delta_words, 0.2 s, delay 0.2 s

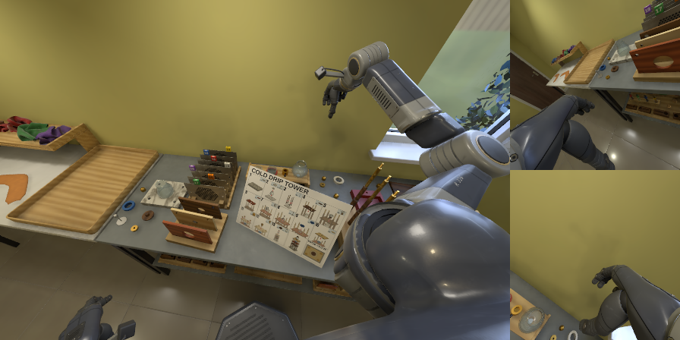R 288 308 636, 5 99 12, 8 -13 99, 69, tips 15 5 125, 24 88 126, 6 89 126, -10 40 66, -21 40 59. L -384 608 28, -9 99 10, 67 13 -73, 96, tips 15 12 123, 21 -106 124, 4 -106 125, -13 -107 122, -28 -104 102. Base. Head -26 46. Camera 784, 0 72 70, 100 0 0

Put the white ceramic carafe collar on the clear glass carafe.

R right 34 down 19 near 8 tipnear 2 cw 6 tipleft 3 open 1t500500500i500501500m500500500l500500500 L up 1 B500500500 E500500
